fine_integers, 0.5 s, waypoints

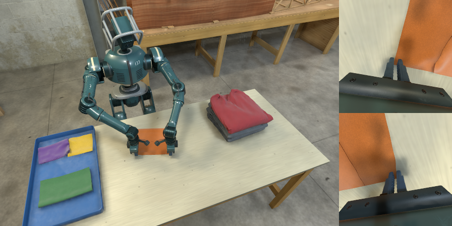R 527 -85 814, -1 1 -100, 96 -29 -1, 8. L 597 128 814, 0 1 -100, -96 29 0, 11. Base. Camera 1325 -137 1938, -67 24 -70, 33 94 0
52679,-8521,81352,-25109,-18699,75,817,59725,12763,81353,-18698,25197,126,1053,0,0,0

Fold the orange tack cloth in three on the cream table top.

52182,-8484,80958,-25046,-18663,133,420,59346,12978,80958,-18724,25234,236,559,-1,3,2
